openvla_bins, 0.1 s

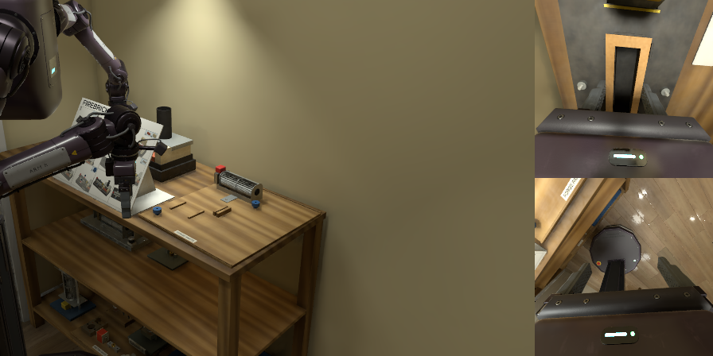R -348 59 1251, -6 91 41, 21 41 -89, 110. L -590 -159 2014, -6 91 41, -62 29 -73, 57. Base. Camera 776, 6 -91 -41

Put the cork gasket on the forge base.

128 128 128 128 128 128 255 128 125 128 128 128 128 167 128 128 128
